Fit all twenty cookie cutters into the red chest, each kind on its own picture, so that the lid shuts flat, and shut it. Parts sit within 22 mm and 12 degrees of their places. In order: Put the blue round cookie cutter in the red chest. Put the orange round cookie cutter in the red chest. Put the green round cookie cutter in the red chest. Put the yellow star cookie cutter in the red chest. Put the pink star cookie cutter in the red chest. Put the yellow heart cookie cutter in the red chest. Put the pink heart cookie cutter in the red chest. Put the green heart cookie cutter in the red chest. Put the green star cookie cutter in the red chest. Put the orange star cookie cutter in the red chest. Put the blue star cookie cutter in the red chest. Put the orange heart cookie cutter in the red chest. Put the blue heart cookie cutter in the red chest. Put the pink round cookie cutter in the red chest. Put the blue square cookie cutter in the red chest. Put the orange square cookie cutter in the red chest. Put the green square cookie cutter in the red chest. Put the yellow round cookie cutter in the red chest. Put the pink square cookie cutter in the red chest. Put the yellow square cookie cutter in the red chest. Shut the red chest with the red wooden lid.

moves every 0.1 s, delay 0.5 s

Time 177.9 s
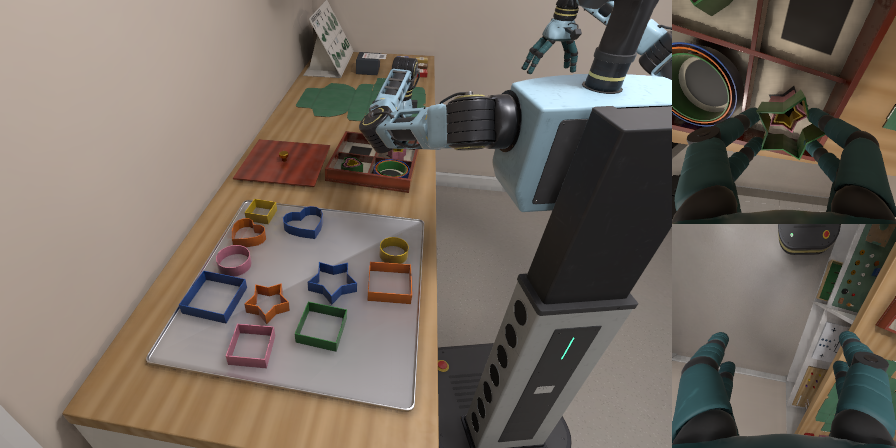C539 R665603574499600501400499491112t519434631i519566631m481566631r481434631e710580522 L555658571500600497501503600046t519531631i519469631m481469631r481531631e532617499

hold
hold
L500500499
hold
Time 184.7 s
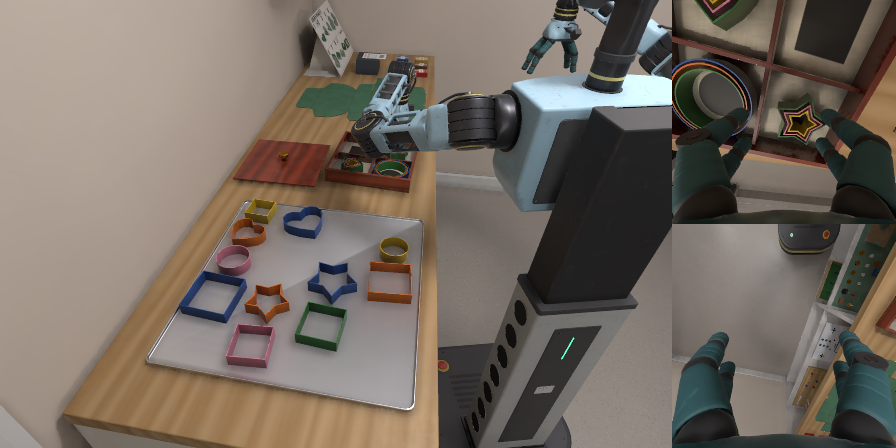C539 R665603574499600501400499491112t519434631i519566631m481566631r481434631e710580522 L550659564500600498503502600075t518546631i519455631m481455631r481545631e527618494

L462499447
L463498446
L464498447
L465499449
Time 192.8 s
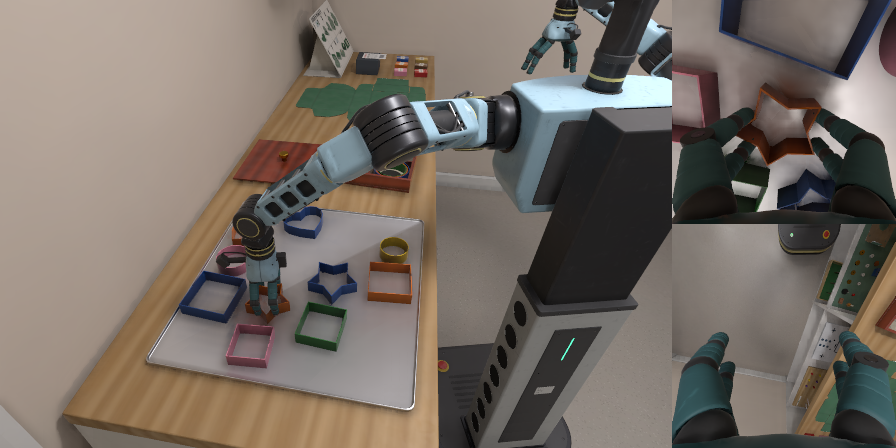C539 R664603574499600501400499491112t519434631i519566631m481566631r481434631e710580522 L464672411500600498496502600060t519538631i519461631m481461631r481538631e523570401

L501475500
L501471499
L502471502
L503475506e502478506
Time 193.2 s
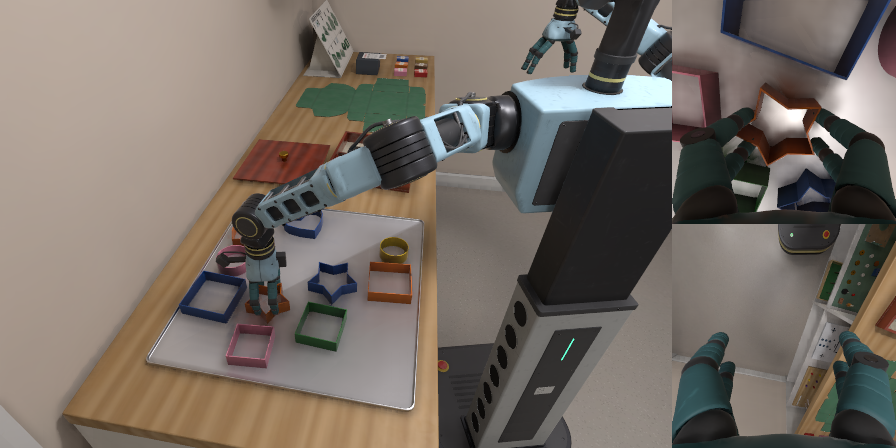C539 R664603574499600501400499491112t519434631i519566631m481566631r481434631e710580522 L464672411500600498496502600060t519538631i519461631m481461631r481538631e527576396

L506481514500499500500
L509488524500498500500
L514494535501496500500
L517498544501495499500
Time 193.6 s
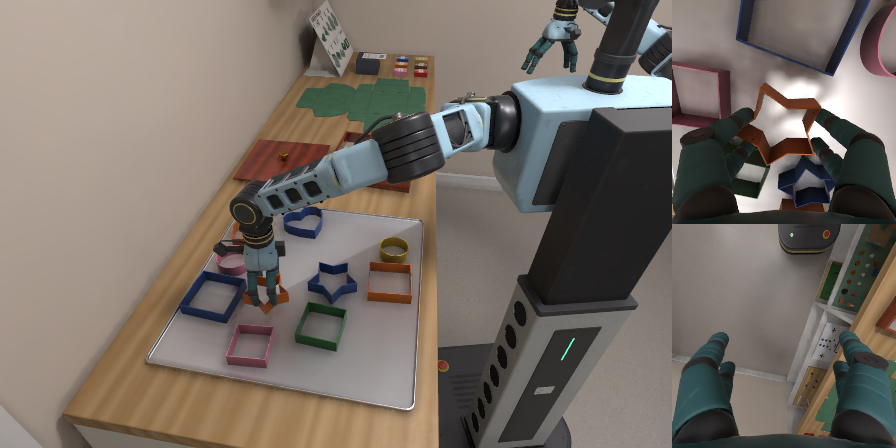C539 R664603574499600501400500491112t519434631i519566631m481566631r481434631e710580522 L464663411499600498496502600060t519538631i519461631m481461631r481538631e529573395

L520499551501495499500
L522500555500495500500
L523500557500495500500
L524500557501495500500
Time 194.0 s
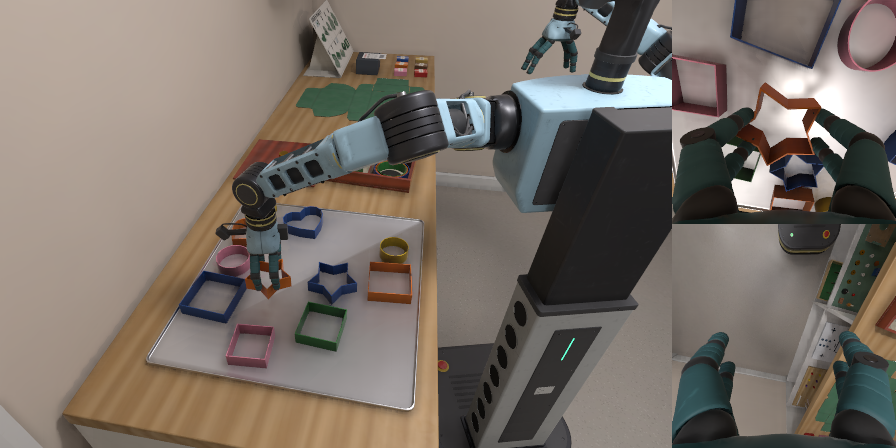C539 R664603574499600501400500491112t519434631i519566631m481566631r481434631e710580522 L466657417499600497495503600060t519538631i519461631m481461631r481538631e530566397

L525500557501495499500t500494499m500510499r500490499
L525500556501494500500
L525500555501494500500
L525500554501495500500e483502521
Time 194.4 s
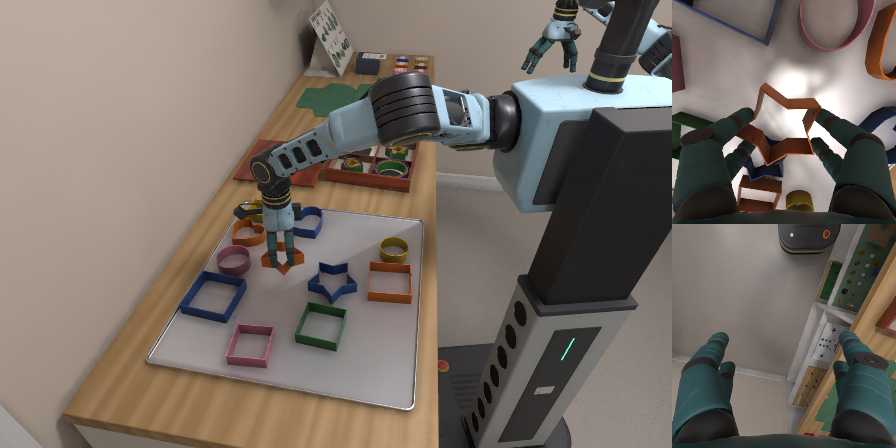C539 R664603574499600501400500491112t519434631i519566631m481566631r481434631e710580522 L472657435499600497488503599060t519538631i519461631m481461631r481538631e528561401

L526500554501495499500
L526499554501495500500
L527499554501494500500t500495500i500510499
L529498554501495500500
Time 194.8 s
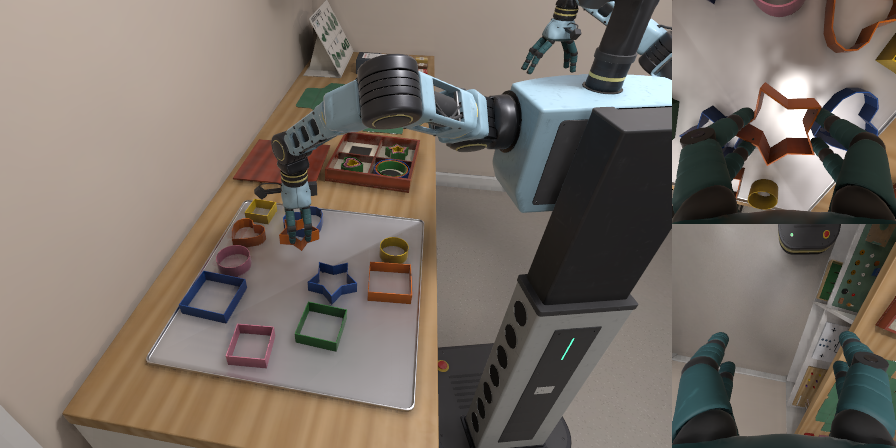C539 R664603574499600501400500491112t519434631i519566631m481566631r481434631e710580522 L480658455500600497482503598060t519538630i519461631m481461631r481538631e523558409

L530498553501495500500
L532499552501495500500t500494500i500511499e479522528
L532500552501494500500
L532500552501494500500
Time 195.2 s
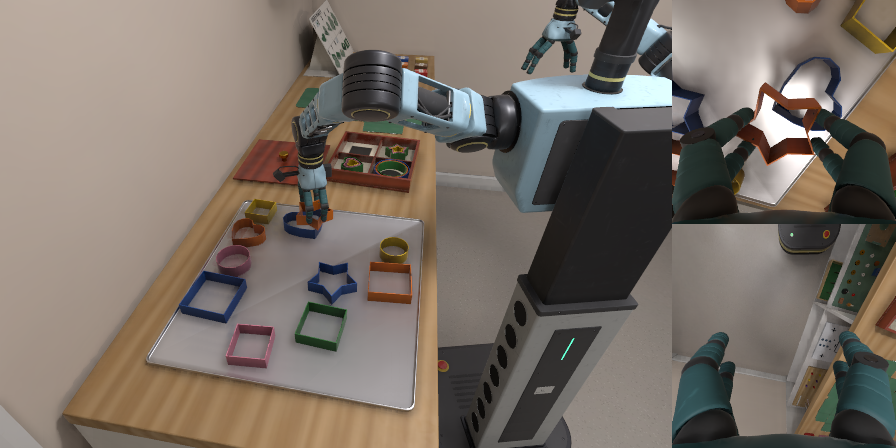C539 R664603574499600501400500491112t519434631i519566631m481566631r481434631e710580522 L489658474500600497476503597060t519538630i519461631m481461631r481538631e517558417

L531499552501494500500
L532498552501495500500
L533498552501495500500
L533498552501495500500
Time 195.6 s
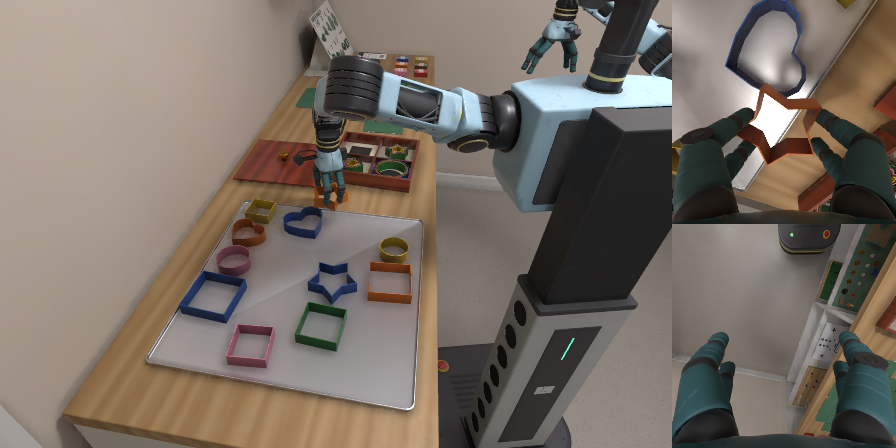C539 R664603574499600501400500491112t519434631i519566631m481566631r481434631e710580522 L499657492500600497470502595060t518538631i519461631m481461631r481538631e510563426

L533499552501494500500
L534500551501494500500
L536500551501495500500
L537500550501495500500i500509500m500509500
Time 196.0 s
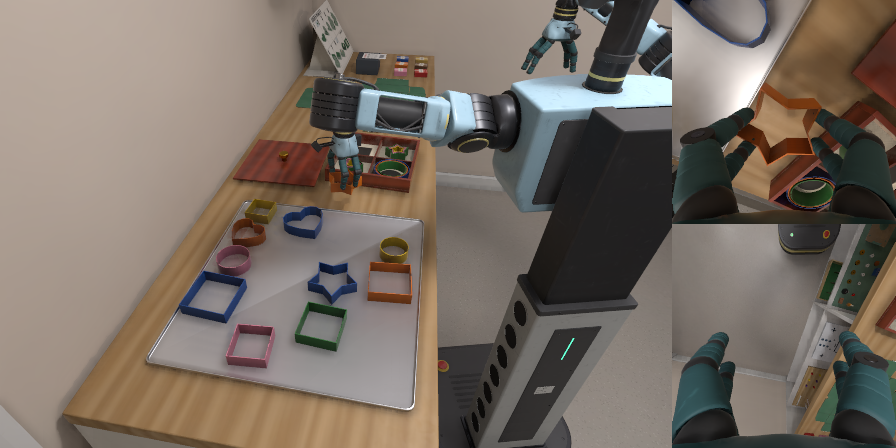C539 R664603574499600501400500491112t519434631i519566631m481566631r481434631e710580522 L509657511500600497463502593060t518538631i519461631m481461631r481538631e503575438

L539501549500495500500
L541501548500495501500e528530556
L542501547501495501500
L542499546501495501500
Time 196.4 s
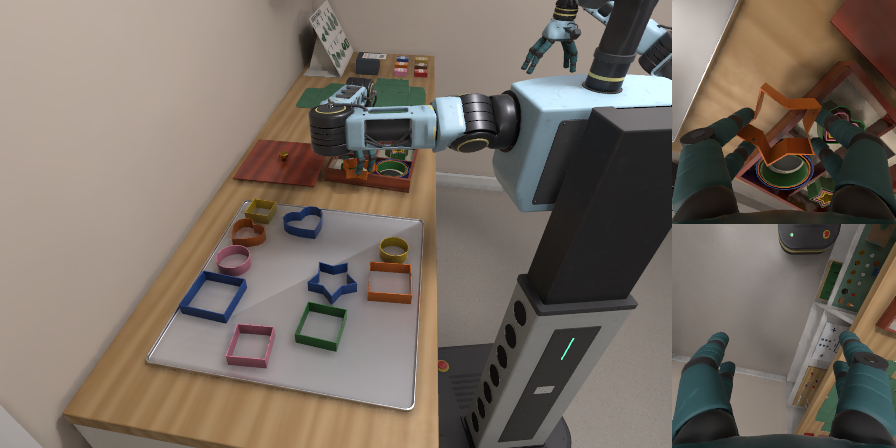C539 R664603574499600501400500491112t519434631i519566631m481566631r481434631e710580522 L520657529501600498457502590060t518538631i519461631m481461631r481538631e501594453

L540498546501495501500
L539497545501495501500
L535498541501496501500
L530499534502496501500
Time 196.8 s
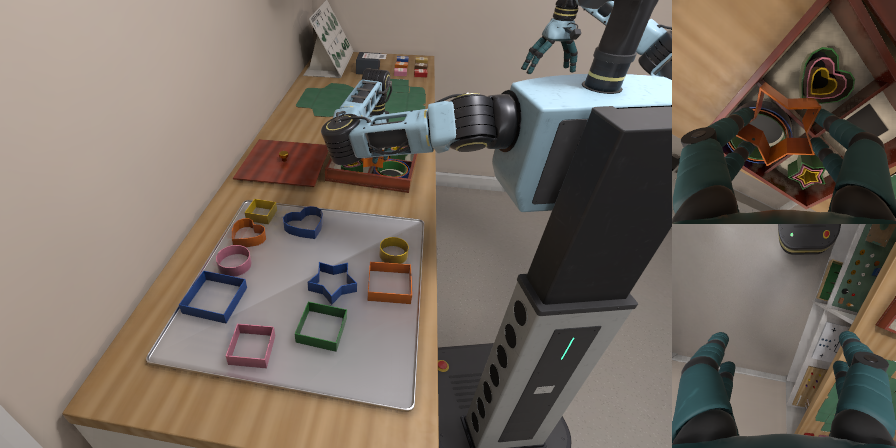C539 R664603574499600501400500491112t519434631i519566631m481566631r481434631e710580522 L533658546501600497451503587060t518537631i519461631m481461631r481538631e508610472

L522500525
L514501516502498500500
L508502509
L503502504
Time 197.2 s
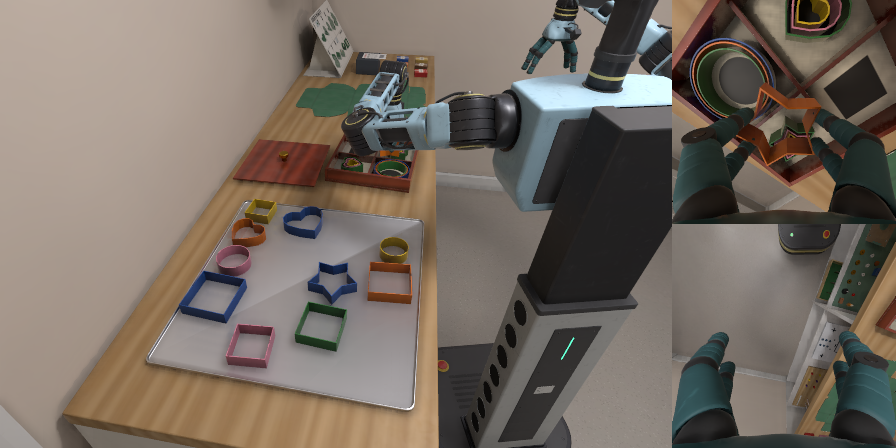C539 R664603574499600501400500491112t519434631i519566631m481566631r481434631e710580522 L547658562501600496446504584060t518537631i519461631m481461631r481538631e520614490

L500503501
L500504500
L500506499
L500507499
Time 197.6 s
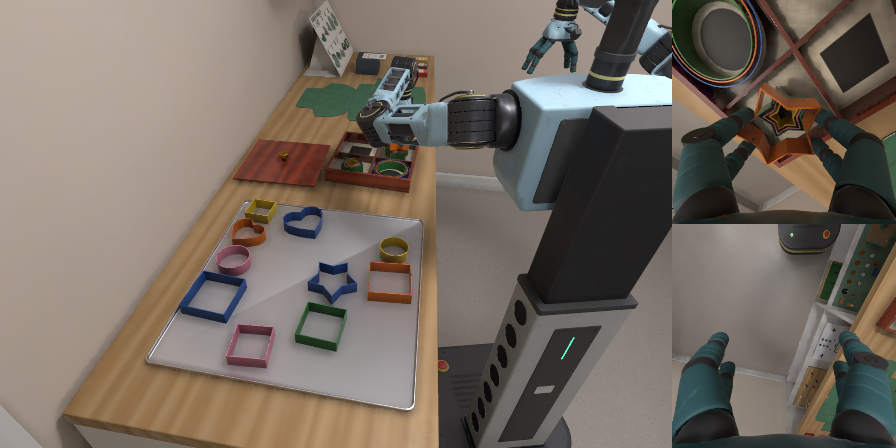C539 R665603574499600501400499491112t519434631i519566631m481566631r481434631e711580522 L555658571501600497443503582060t518537631i519461631m481461631r481538631e530613499

L500505499
L500503499
hold
hold
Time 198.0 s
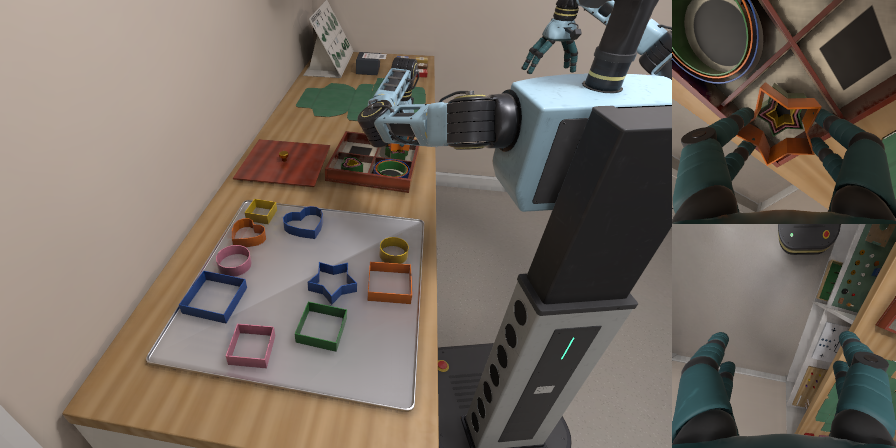C539 R665603574499600501400499491112t519434631i519566631m481566631r481434631e711580522 L555659572501600498443502582060t518537631i519461631m481461631r481538631e531613500

hold
hold
hold
hold
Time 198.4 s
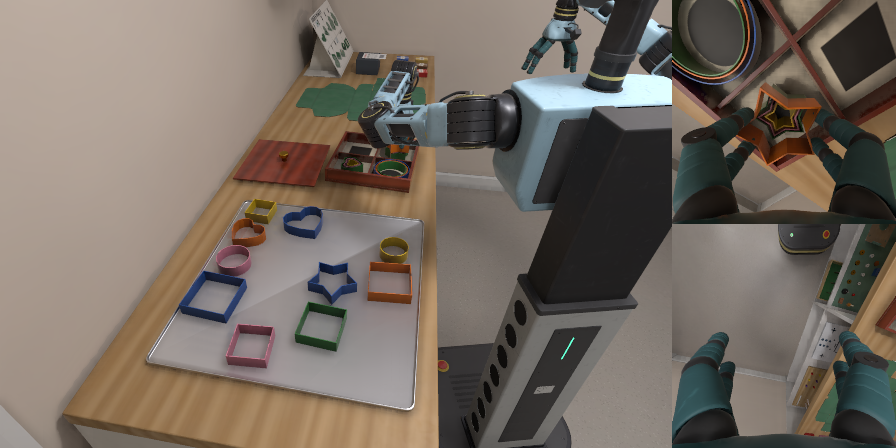C539 R665603574499600501400499491112t519434631i519566631m481566631r481434631e711580522 L555661572501600498443502582060t518537631i519461631m481461631r481538631e531614500

L500500498
hold
hold
L500499499
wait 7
L500500499
L500501500500501500500
L500502500
L501504500
L501506500
L500508499
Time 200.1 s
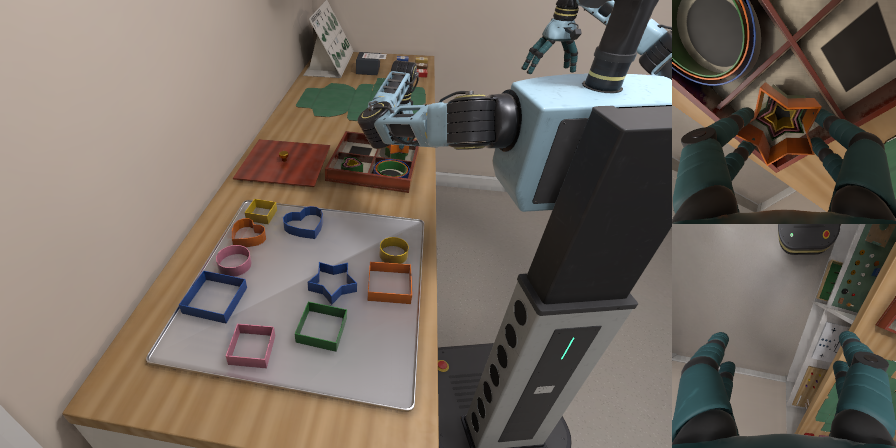C539 R665603574499600501400499491112t519434631i519566631m481566631r481434631e711580522 L555661572501600498443502582060t518537631i519461631m481461631r481538631e531614500

L500509499
L500510498
L500511498
L500511498
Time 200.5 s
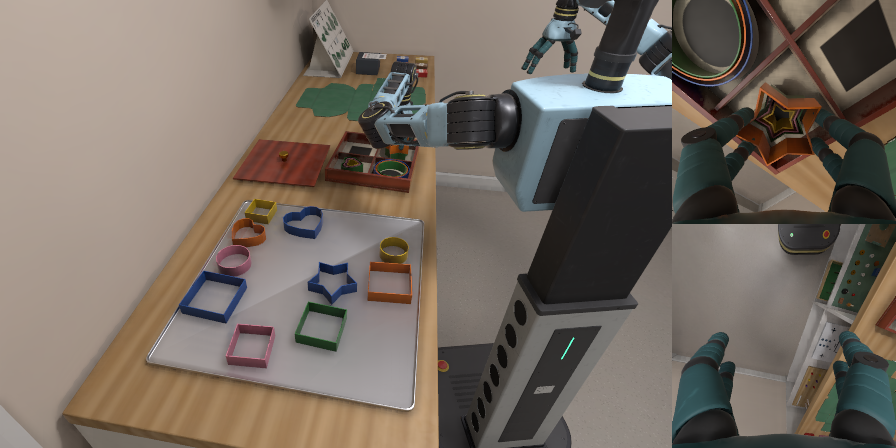C539 R665603574499600501400499491112t519434631i519566631m481566631r481434631e711580522 L555663573501600498443502582060t518537631i519461631m481461631r481538631e531614500

L500510498
L500508498
L500506499
hold
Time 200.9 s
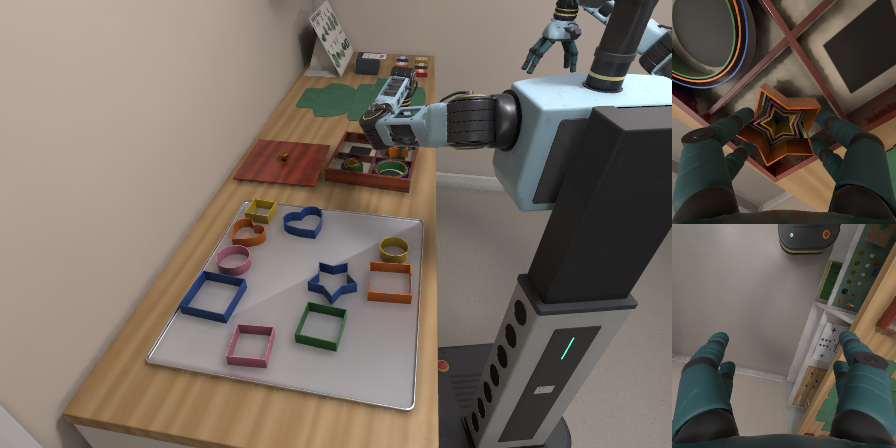C539 R665603574499600501400499491112t519434631i519566631m481566631r481434631e711580522 L555666573501600498444502582060t518537631i519461631m481461631r481538631e532615500

hold
L500500499
hold
hold
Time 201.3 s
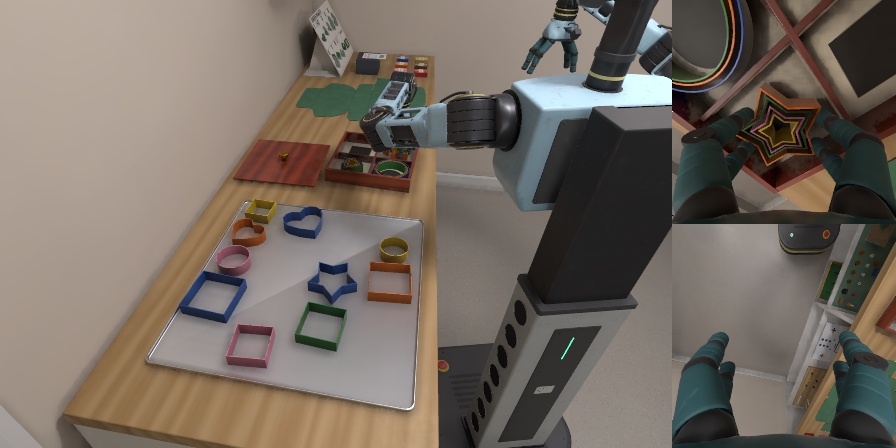C539 R665603574499600501400499491112t519434631i519566631m481566631r481434631e711580522 L554670572501600498443502582060t518537631i519461631m481461631r481538631e532617499

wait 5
Lt500497500i500505500m500505500r500495500
Lt500499500i500501500m500501500r500499500
Lt500502500i500498500m500498500r500502500
hold
Lt500502500r500502500
Lt500503500i500497500m500497500r500504500
Lt500505500i500495500m500495500r500504500
Li500495500m500495500
Li500498500m500498500
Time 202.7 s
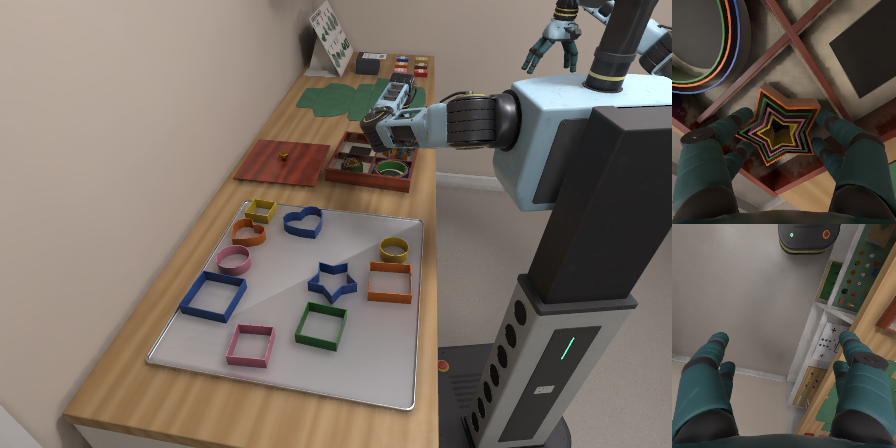C539 R665603574499600501400499491112t519434631i519566631m481566631r481434631e711580522 L554670572501600498443502582063t518539631i519460631m481459631r481539631e532617499

hold
Li500501500m500501500
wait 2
L501498498
L500495498
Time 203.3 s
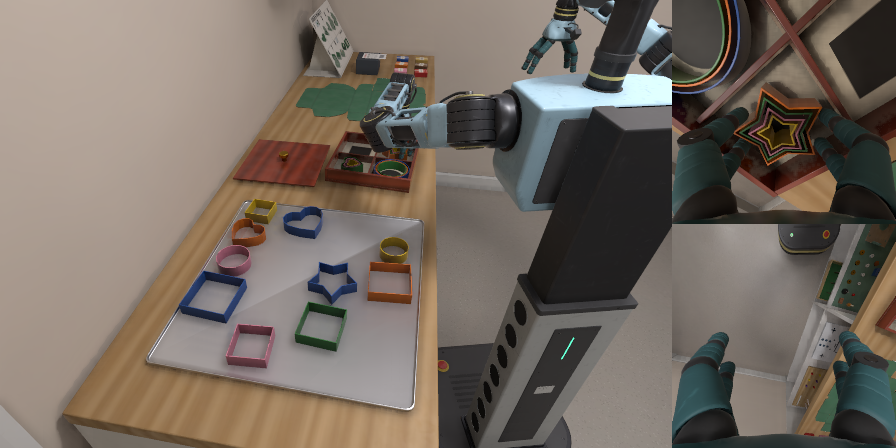C539 R665603574499600501400499491112t519434631i519566631m481566631r481434631e711580522 L554670572501600498443502582072t518544631i519455631m481455631r481544631e532617499

L500488498
L500480499
L501475499500501500500
L500474498t500503500i500497500m500497500r500504500
L498480495
L494487492500501500500t500505500i500495500m500495500r500506500
L486493484500502500500t500504500i500495500m500496500
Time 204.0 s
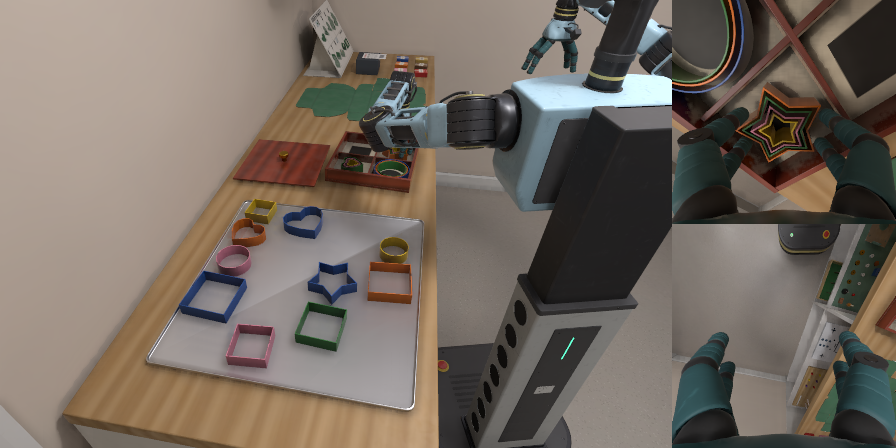C539 R665603574499600501400499491112t519434631i519566631m481566631r481434631e711580522 L554668572501600498444502582072t518544631i519456631m481455631r481544631e532617499

L481497478500503500500
L484499482e490511486
L491500489e504519493
Le515524500
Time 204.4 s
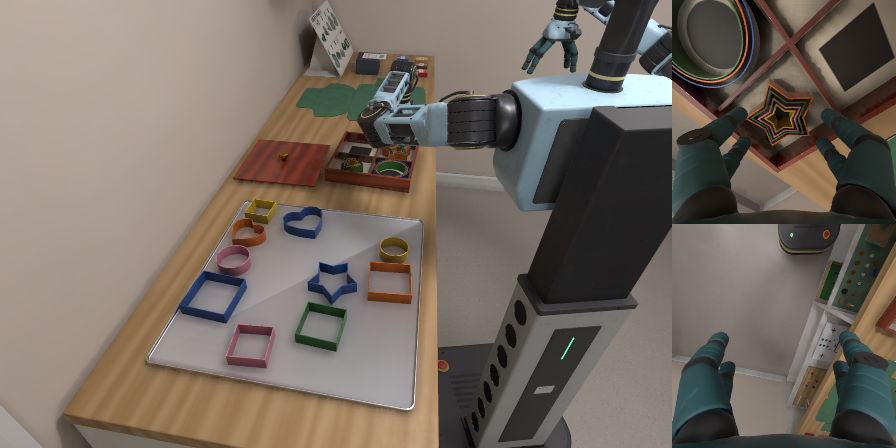C539 R665603574499600501400499491112t519434631i519566631m481566631r481434631e711580522 L554660572501600498444502583077t518547631i519454631m481453631r481547631e530614499

Le520524502
L497500495499501501500t500504500i500497500m500496500r500504500e514520499
L484498481500503501500
L472497467500505501500e475503472
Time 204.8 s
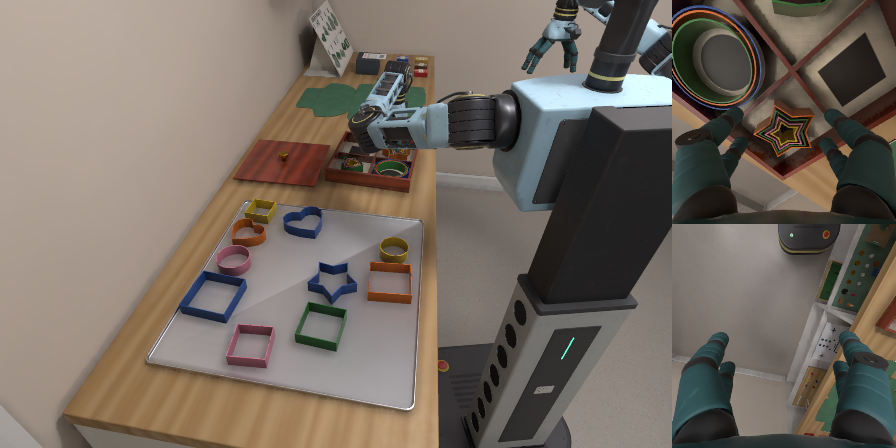C539 R664603574499600501400499491112t519434631i519566631m481566631r481434631e711580522 L549659566501600499447502585084t518550631i519450631m481450631r481550631e525615494

L464498456500506500500
L463500451500507500500
L464501449499507500500
L466501449499507500500
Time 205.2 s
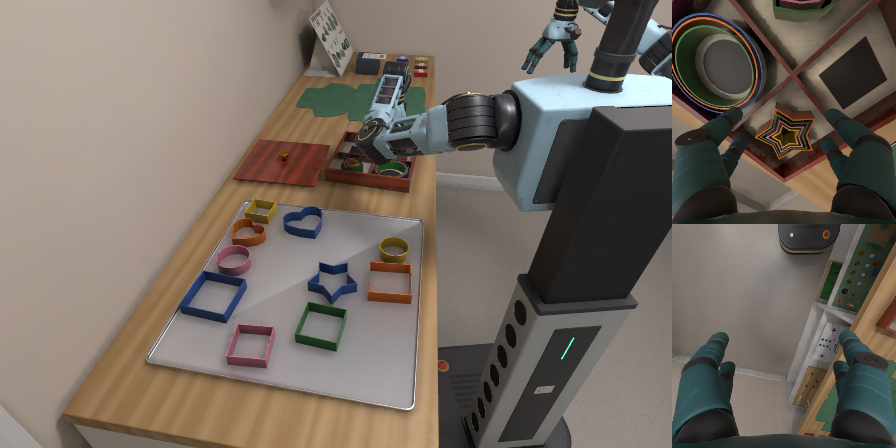C539 R665603574499600501400499491112t519434631i519566631m481566631r481434631e710580522 L548659565501600498447502585088t518552631i519448632m481448631r481552631e529623493

L467500447499507500500
L469499448499507500500
L474499453499506500500
L479499459499505500500e481458461
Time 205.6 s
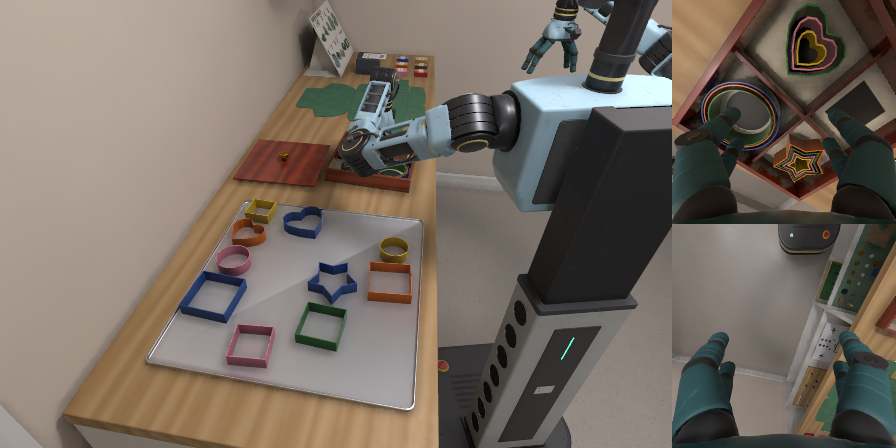C539 R664603574499600501400499491112t519434631i519566631m481566631r481434631e710580522 L536659551500600499453501588091t518554631i519447632m481447631r481554631e519623481

L483500464499505499500e486458467
L486499469499505499500
L489499472499505500500e501499474
L490499473499504500500
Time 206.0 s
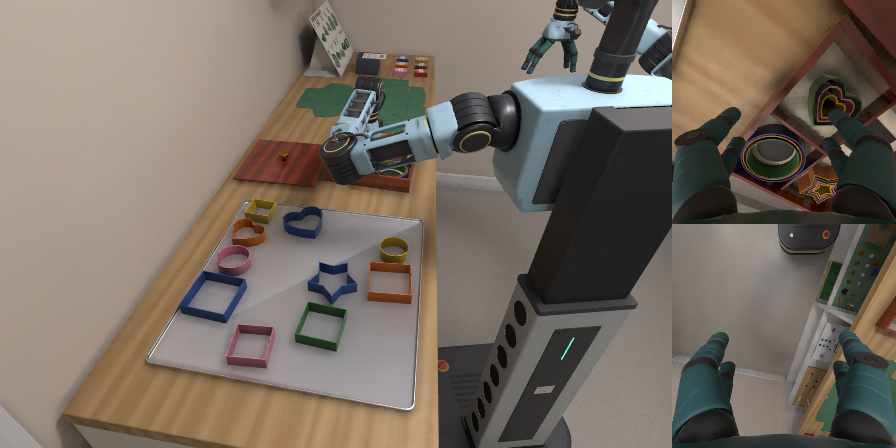C539 R664603574499600501400499491112t519434631i519566631m481566631r481434631e710580522 L524660533500600499461501592091t518554631i519447632m481447631r481554631e507616461

L489499471499503500500
L486500464499504500500
L482500454499505501500
L481500446499506501500
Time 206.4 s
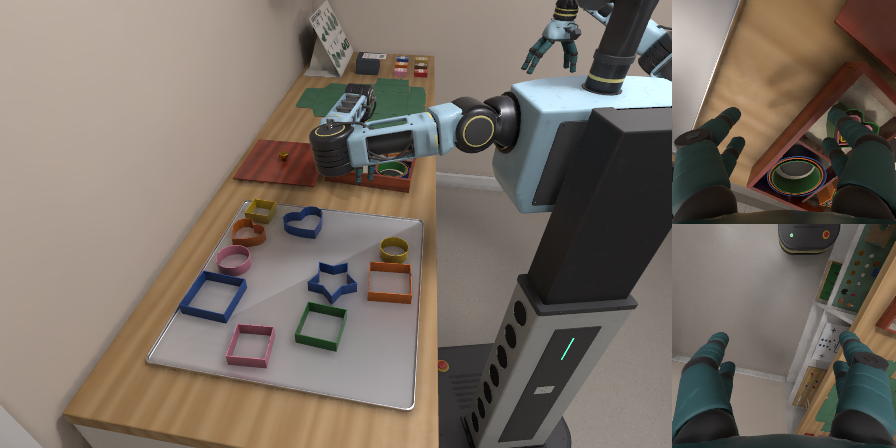C539 R664603574499600501400499491112t519434631i519566631m481566631r481434631e710581522 L518660522500600499466501594091t518554631i519447632m481447631r481554631e502603448

L481500442499507501500
L483500441499507501500
L483500441499507501500
L485501441498507501500
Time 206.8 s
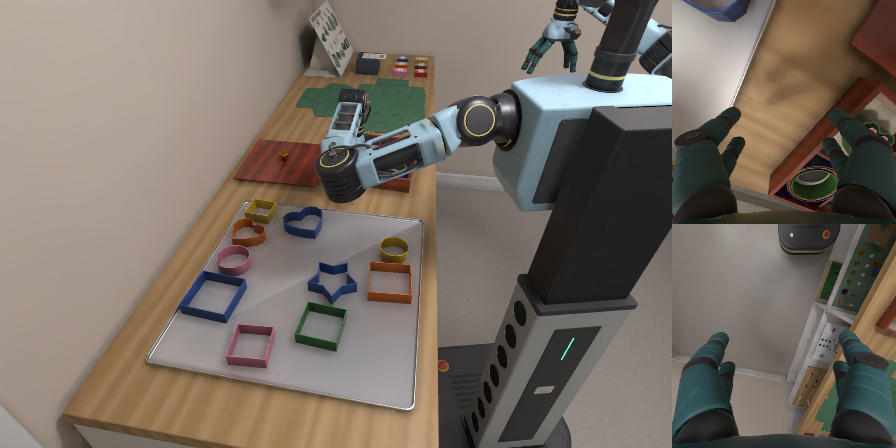C539 R664603574499600501400499491112t519434631i519566631m481566631r481434631e710580522 L513659512501600499471501596091t518554631i519447632m481447631r481554631e505611437

L487501440498507500500
L491501439499507500500
L494500439499507500500
L496499439499507500500
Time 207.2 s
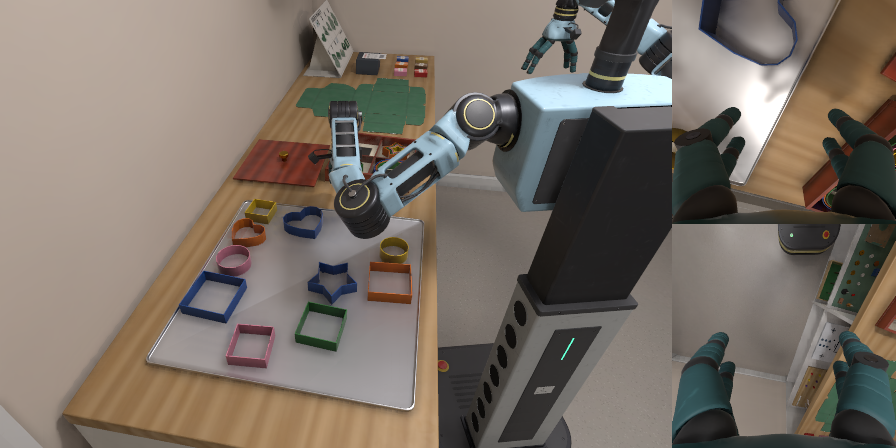C539 R664603574499600501400499491112t519434631i519566631m481566631r481434631e710580522 L507659493500600500479501598091t518554631i519447632m481446631r481554631e515621420

L497498439499507500500e544497470
L497498438499507500500
L497498437499507500500e547501479
L498500438499507500500e546505486
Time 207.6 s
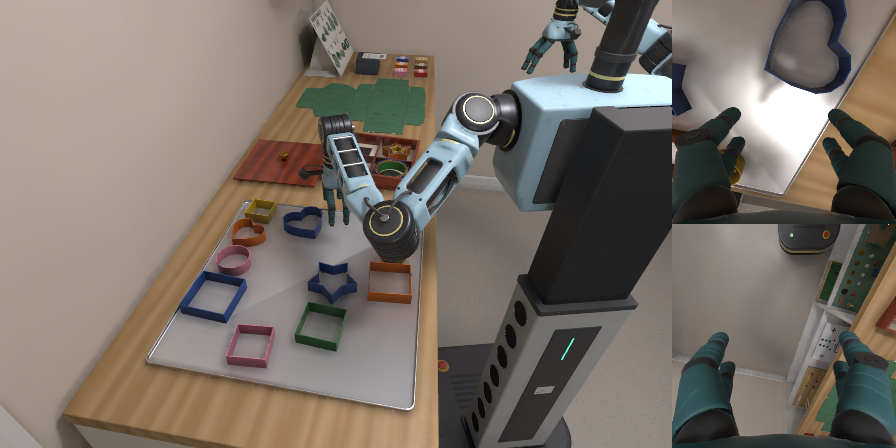C539 R664603574499600501400499491112t519434631i519566631m481566631r481434631e710580522 L502660472500600499487501599091t518554631i519447632m481446631r481554631e528622405

L500502441499506500500
L502507449499505500500e538505495
L503511458500505499500e532509500
L502516470
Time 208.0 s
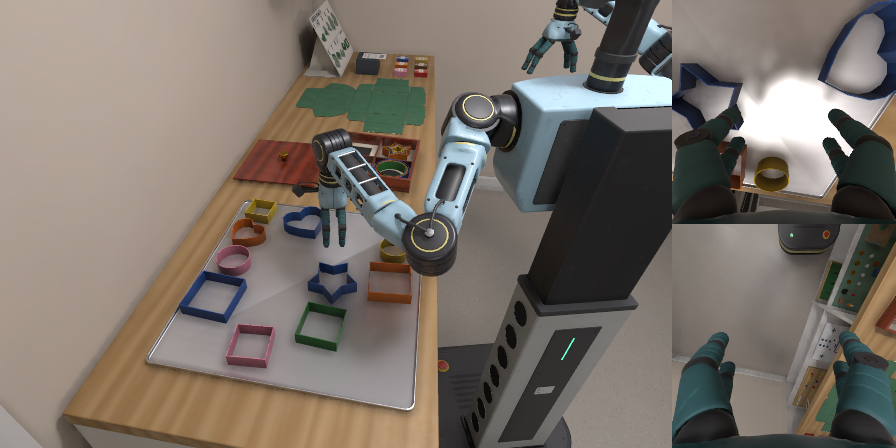C539 R664603574499600501400499491112t519434631i519566631m481566631r481434631e710580522 L500659451499600499495501600091t518554631i519447632m481446631r481554631e544621393

L502518481
L501515490499501500500
L501511495
hold
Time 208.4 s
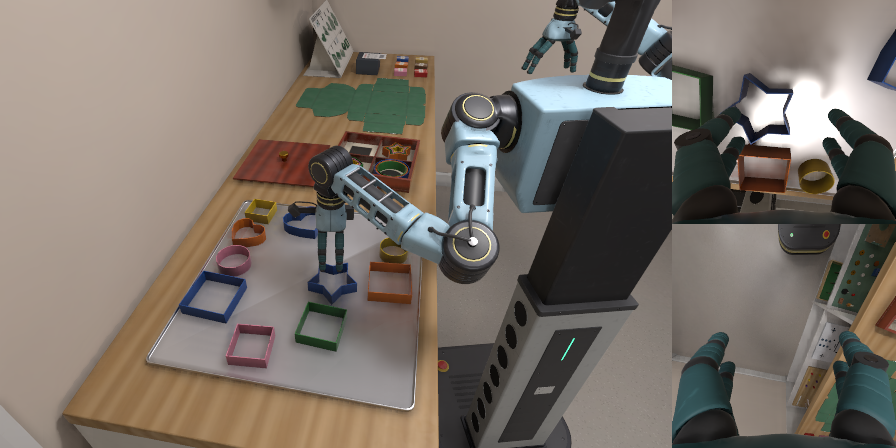C539 R665603574499600501400499491112t519434631i519566631m481566631r481434631e710580522 L499659432498600498503502600091t518554631i519447632m481446631r481554631e559621388

hold
hold
hold
hold
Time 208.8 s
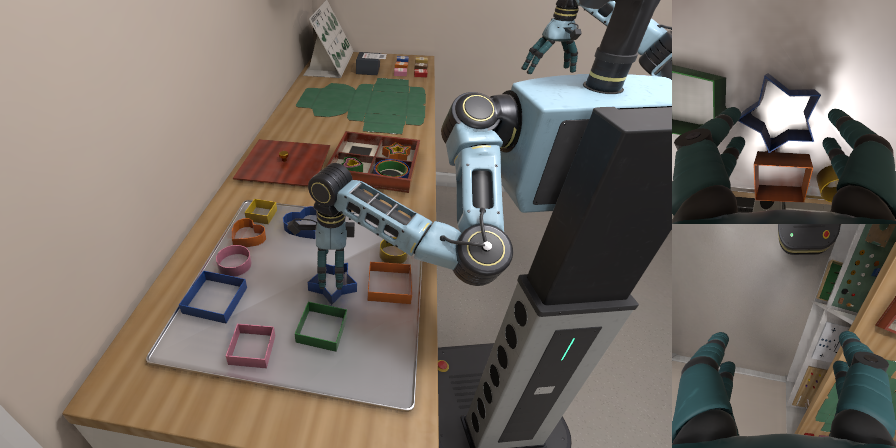C539 R664603574499600501400499491112t519434631i519566631m481566631r481434631e710580522 L499665425499600498505502600091t518554631i519447632m481446631r481554631e565623389

hold
L501500500
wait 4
L500500499
hold
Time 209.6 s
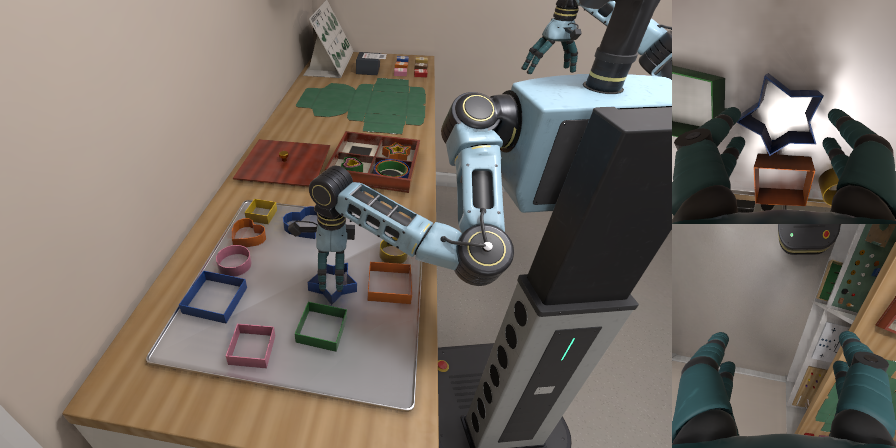C539 R664603574499600501400499491112t519434631i519566631m481566631r481434631e710580522 L499666425499600498505502600091t518554631i519447632m481446631r481554631e566623389

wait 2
L501501499
L501504499
L501507499e503506503
L502510499
L502512499
L501513499
L501511499
L501507499
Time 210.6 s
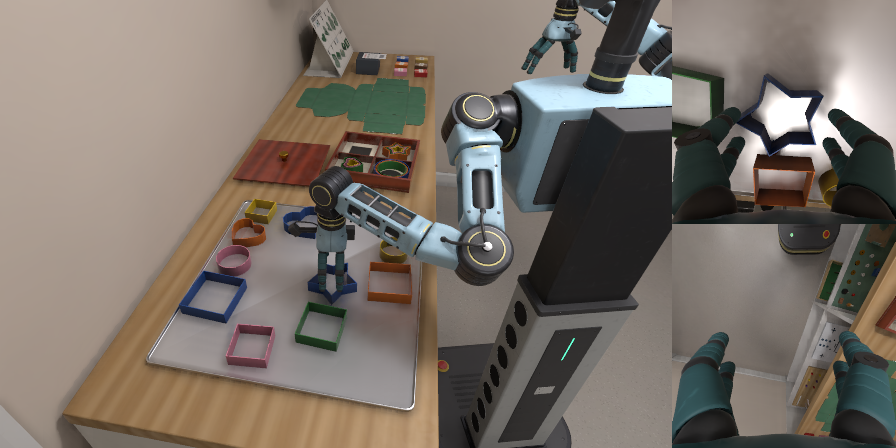C539 R664603574499600501400499491112t519434631i519566631m481566631r481434631e710580522 L499666425499600498505502600091t518554631i519447632m481446631r481554631e566624389

L500503499
L500501499
hold
Lt500494500i500505500m500505500r500494500
